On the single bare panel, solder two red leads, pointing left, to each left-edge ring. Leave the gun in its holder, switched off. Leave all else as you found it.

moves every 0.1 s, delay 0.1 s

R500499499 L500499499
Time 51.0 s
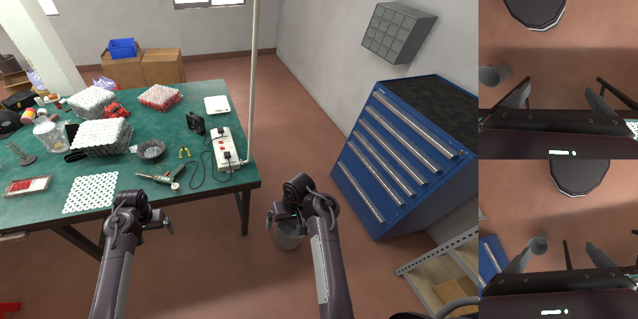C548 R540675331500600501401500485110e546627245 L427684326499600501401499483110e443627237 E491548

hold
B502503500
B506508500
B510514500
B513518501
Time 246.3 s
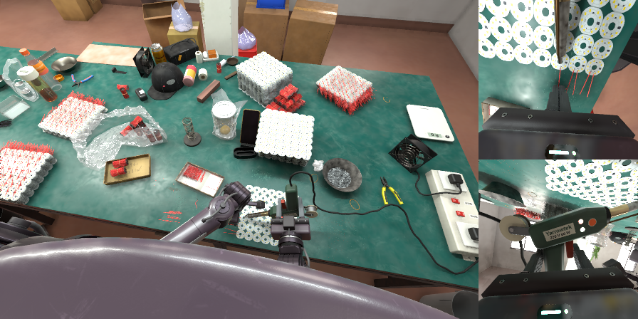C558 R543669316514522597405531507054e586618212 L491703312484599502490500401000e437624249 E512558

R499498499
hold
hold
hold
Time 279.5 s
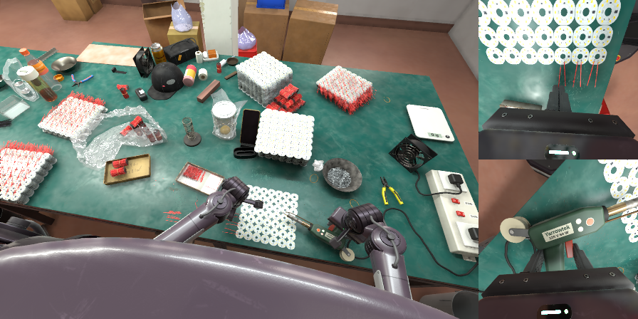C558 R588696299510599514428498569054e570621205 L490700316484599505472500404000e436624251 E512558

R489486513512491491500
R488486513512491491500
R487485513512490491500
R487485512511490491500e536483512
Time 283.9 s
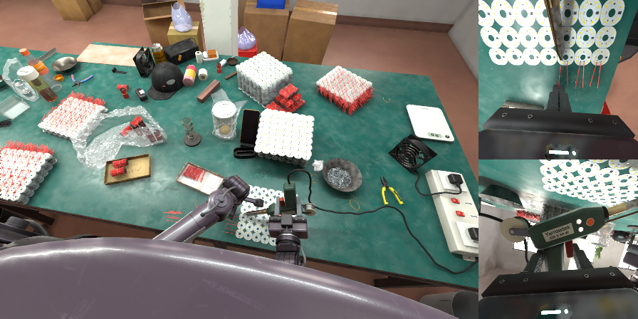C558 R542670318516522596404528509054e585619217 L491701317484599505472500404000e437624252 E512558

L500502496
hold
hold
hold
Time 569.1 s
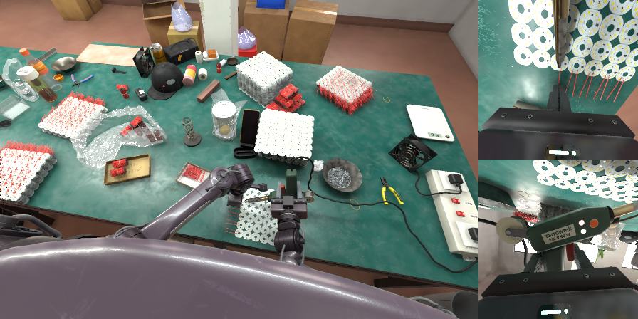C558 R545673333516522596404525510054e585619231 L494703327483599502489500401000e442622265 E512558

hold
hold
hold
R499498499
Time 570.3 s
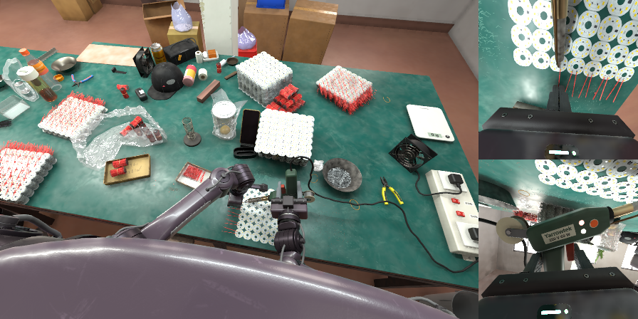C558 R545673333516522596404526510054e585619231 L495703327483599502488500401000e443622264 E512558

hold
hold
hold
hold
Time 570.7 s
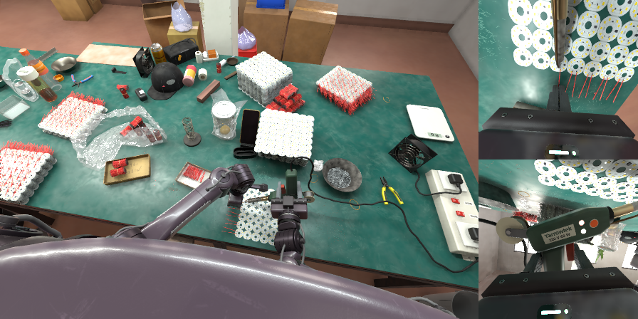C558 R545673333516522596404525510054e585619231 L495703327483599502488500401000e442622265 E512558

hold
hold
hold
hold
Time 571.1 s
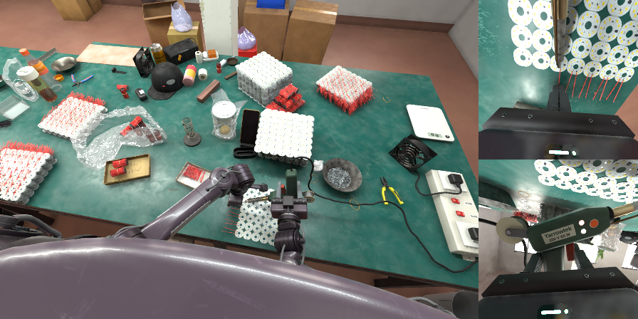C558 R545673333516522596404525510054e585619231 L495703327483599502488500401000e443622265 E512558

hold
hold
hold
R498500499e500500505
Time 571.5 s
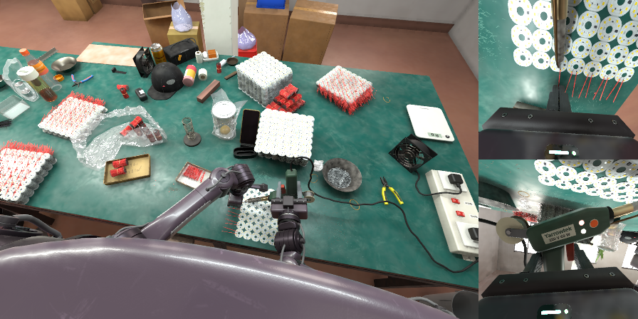C558 R545673333516522596404525510054e585619231 L495703327483599502488500401000e443622265 E512558

hold
R497500499
hold
hold
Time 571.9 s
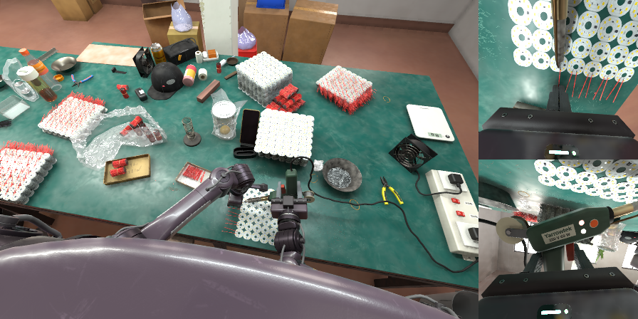C558 R545673333516522596404525510054e585618232 L495703327483599502488500401000e442622265 E512558

hold
hold
hold
hold
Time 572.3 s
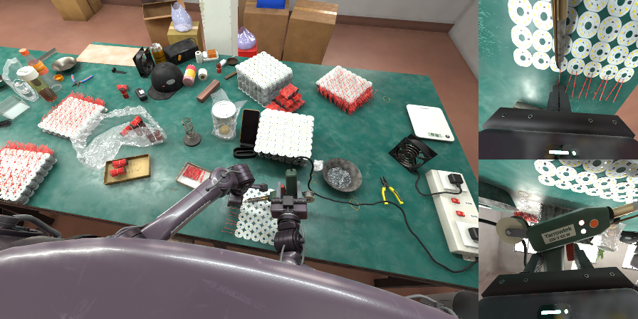C558 R545673333516522596404526510054e585618232 L495703327483599502488500401000e442622265 E512558

hold
hold
hold
hold
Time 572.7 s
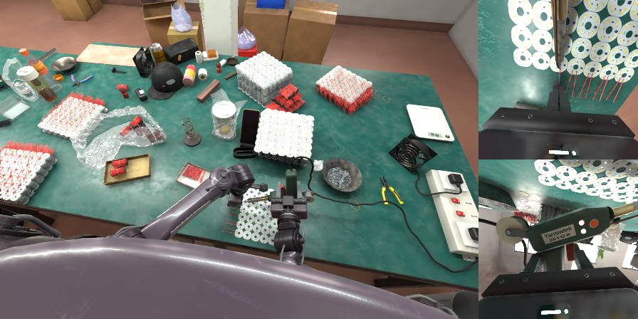C558 R545673333516522596404526510054e585618232 L495703327483599502488500401000e442622265 E512558

hold
hold
hold
hold
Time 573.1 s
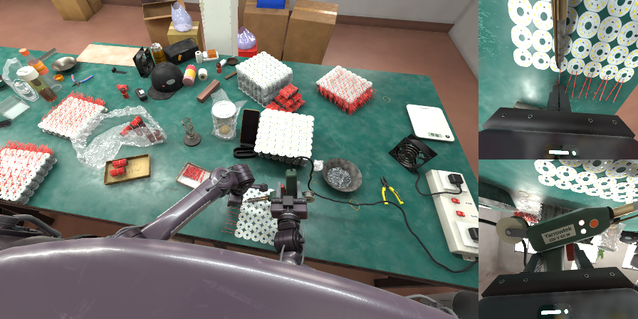C558 R545673333516522596404526510054e585618232 L495703327483599502488500401000e442622265 E512558

hold
hold
hold
R499497498
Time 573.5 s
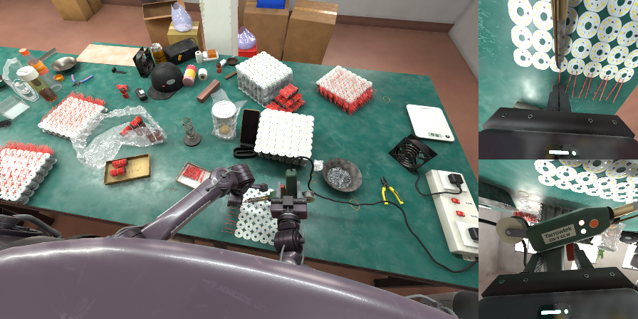C558 R545673333516522596404525510054e585618232 L495703327483599502488500401000e442622265 E512558

R501495498
R505493498
R508492497
R506494498
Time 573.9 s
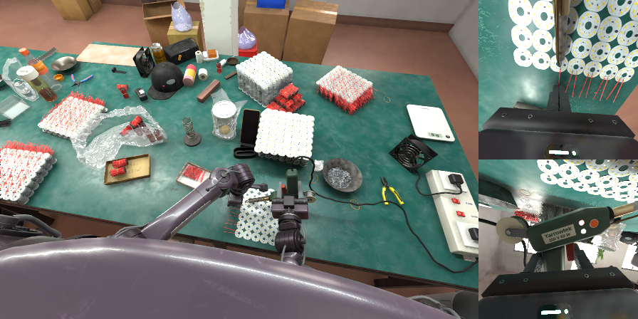C558 R546672333516522596404527510054e587618231 L495703327484599502488500401000e443622264 E512558

hold
hold
hold
hold
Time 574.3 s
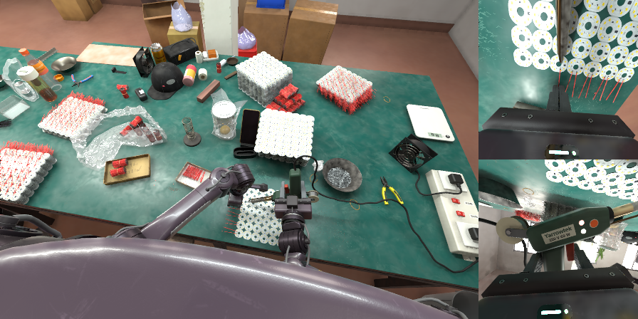C558 R547671332516522596404527510054e589617230 L495703327483599502489500401000e442622264 E512558

hold
L499498499
L499496499
R499498499 L498496500
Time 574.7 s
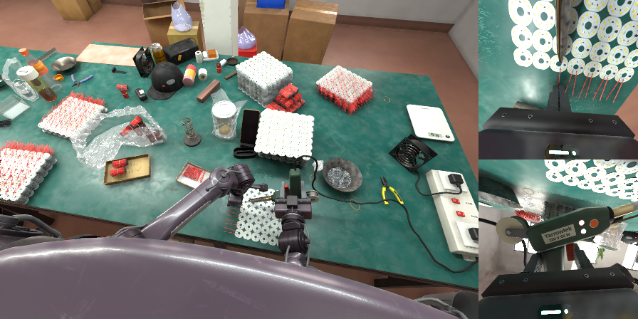C558 R547671332516522596404527510054e589617230 L495703327483599502489500401000e442622264 E512558

L497497500
L497498500
hold
hold
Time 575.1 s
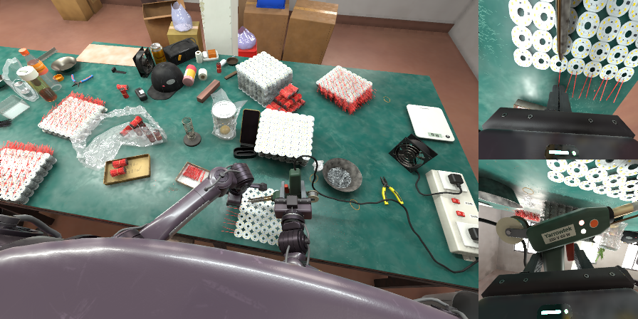C558 R547671332516522596404526510054e589617230 L494702327483599502489500401000e442623264 E512558

hold
L502501499
L504504499500500500514
L503503499500500500507
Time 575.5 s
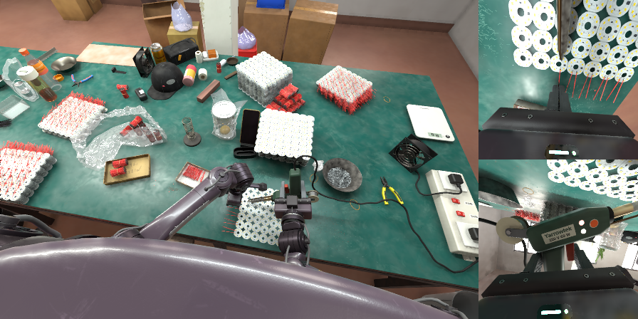C558 R547671332516522596404527510054e589617230 L494702327483599502489500401000e442622264 E512558

hold
hold
hold
hold
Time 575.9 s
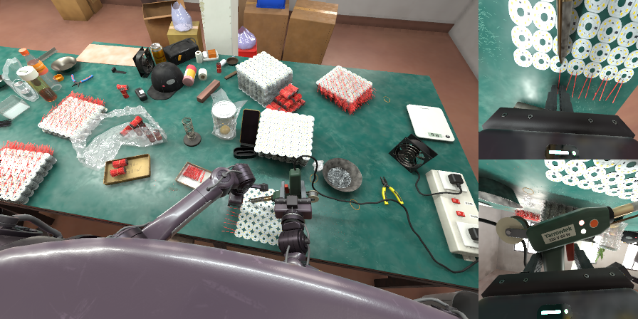C558 R547671332516522596404527510054e589617230 L495703327483599502489500401005e443622265 E512558

hold
hold
L499498499
R498499500 L499494499
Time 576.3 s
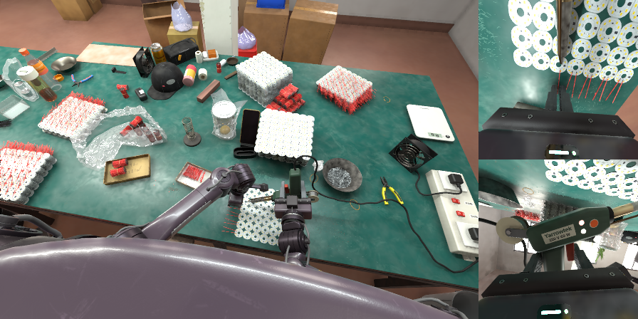C558 R547671332516522596404527510054e589617230 L495703327483599502489500401005e443622265 E512558

R497500501 L497491498
R497500502 L484489496
R497500502 L469489495
R497499502 L458494493500500498500
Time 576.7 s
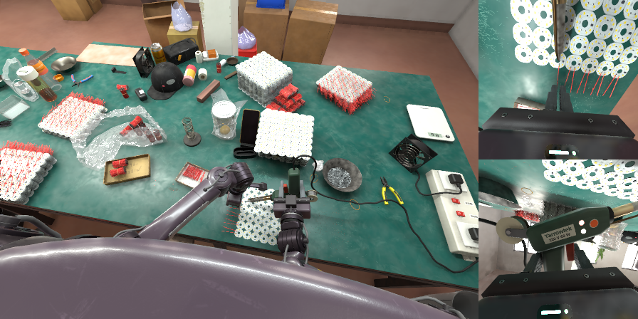C558 R546671333516522596404526510054e587617231 L492700326483599502488500401005e441623261 E512558

R497499502 L453499491499500497500
L451502489499500496500
R500499500 L450504489500500496500
L450504490500500497500e486496477
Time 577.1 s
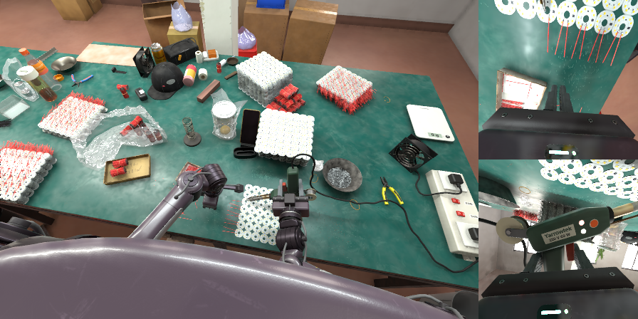C558 R546671334516522596404527510054e587618232 L473699323488599501488500401005e432623249 E512558

L450504490499500496500e490496481
L451504491499499496500e494497483
L453503491500499496500
L454502490500500496500
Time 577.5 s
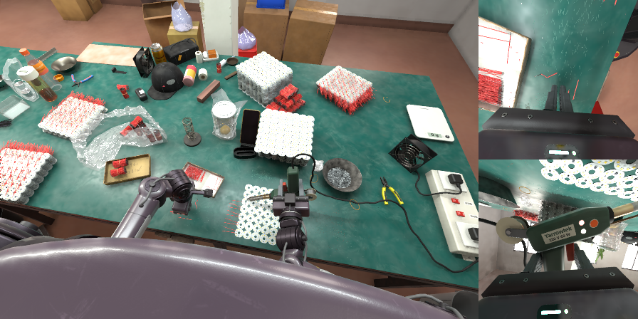C558 R546671335516522596404527510054e587618232 L448701318495600501489500401005e427621237 E512558

L456502490499500497500
L468504493
L482505497
L492504499500500500500
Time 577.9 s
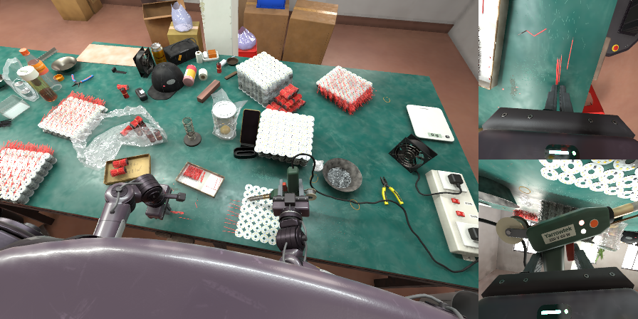C558 R546671335516522596404527510054e587618232 L432702315499600500489500401005e427621235 E512558

L498503499
L500502500
hold
hold
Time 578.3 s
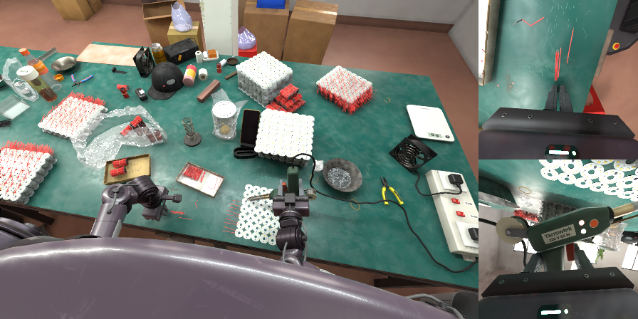C558 R546671335516522596404527510054e587618232 L430704315499600500489500401005e425620235 E512558

hold
hold
hold
L501500499
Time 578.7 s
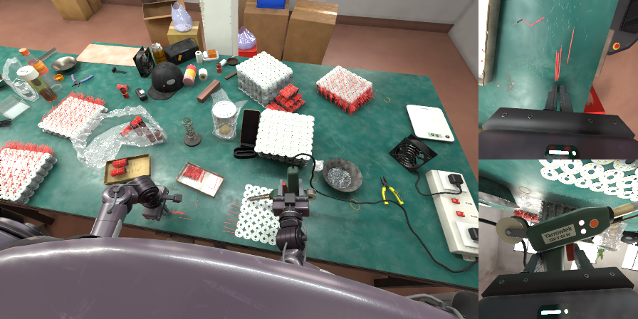C558 R546671335516522596404527510054e587618232 L430704315499600500489500401005e425620235 E512558

hold
L501499499
hold
hold
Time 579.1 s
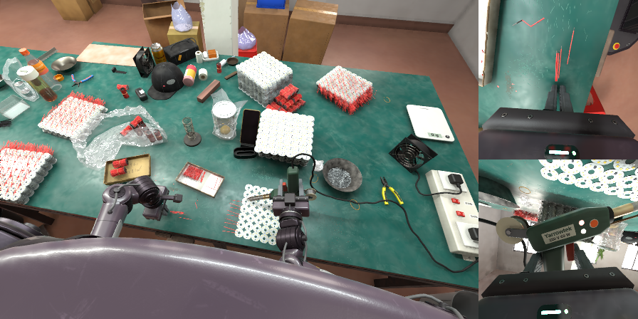C558 R546671335516522596404527510054e587618232 L430704315499600500489500401005e425620235 E512558

hold
L500500499
L501501498
L502501499
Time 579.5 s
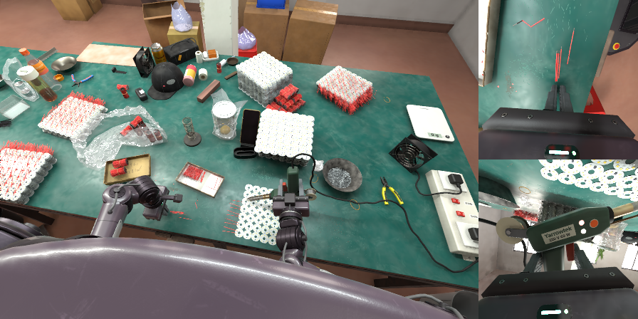C558 R546671335516522596404527510054e587618232 L430704315499600500489500401005e425620235 E512558

L503501499
L506501499
L508501498
L510502498
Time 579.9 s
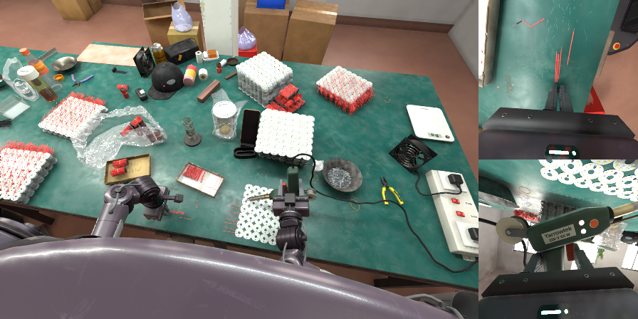C558 R546671335516522596404527510054e587618232 L431704315498600500489500401005e426620235 E512558

L512502497
L514502496e499500500
L513502496
L513501497
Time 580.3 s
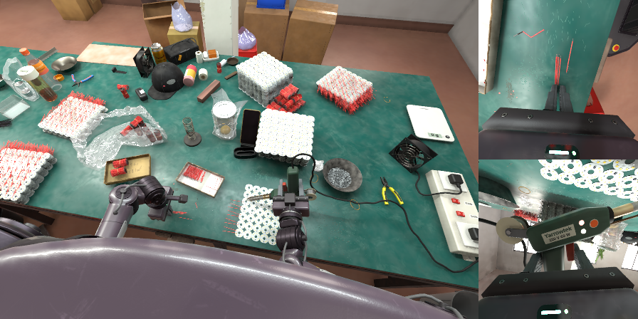C558 R546671335516522596404527510054e587618232 L435704315498600500489500401005e425620235 E512558

L512501497
L509501497
L504502498
hold
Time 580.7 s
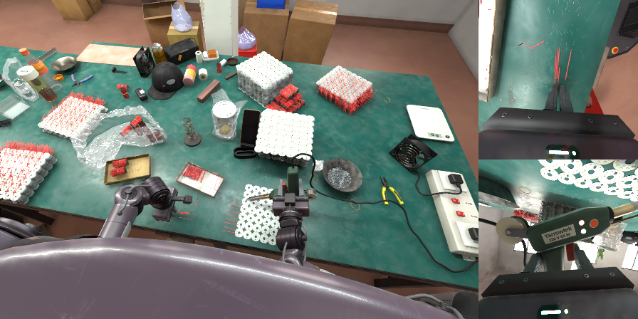C558 R546671335516522596404527510054e587618232 L438704314498600500489500401005e426620234 E512558

hold
L501502500
L500502501500499500495
hold
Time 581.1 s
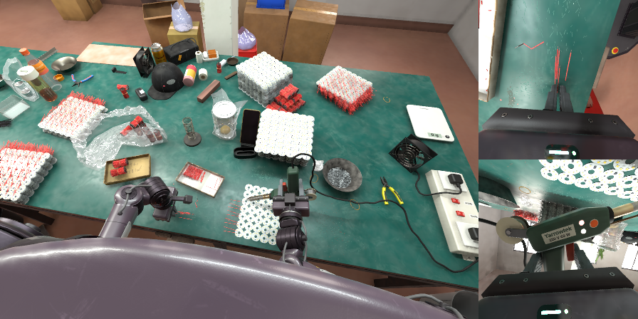C558 R546671335516522596404527510054e587618232 L438704315499600500489500401005e426620235 E512558

hold
hold
L499501500
L499497500
